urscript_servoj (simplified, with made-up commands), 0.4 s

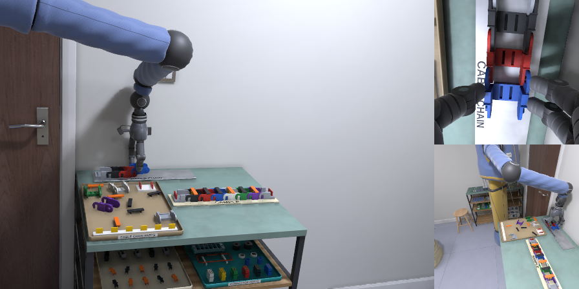R joints 76 33 -102 86 -70 -11 91, 800 -191 57, 2 0 -100, 62 78 1, 52, tips 0 -38 176, 15 37 178, -15 37 178. Torso joints 905. Base. Camera -617 -1372 717, 83 48 -29, 52 -85 10
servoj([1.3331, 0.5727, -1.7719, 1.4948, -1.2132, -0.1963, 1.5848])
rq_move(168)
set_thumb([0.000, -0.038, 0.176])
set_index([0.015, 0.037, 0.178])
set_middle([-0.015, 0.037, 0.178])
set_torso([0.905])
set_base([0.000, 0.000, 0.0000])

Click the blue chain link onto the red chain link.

servoj([1.3140, 0.5664, -1.7756, 1.4763, -1.1948, -0.2080, 1.5717])
rq_move(193)
set_thumb([0.000, -0.026, 0.174])
set_index([0.015, 0.027, 0.176])
set_middle([-0.015, 0.028, 0.176])
set_base([0.000, 0.000, 0.0008])
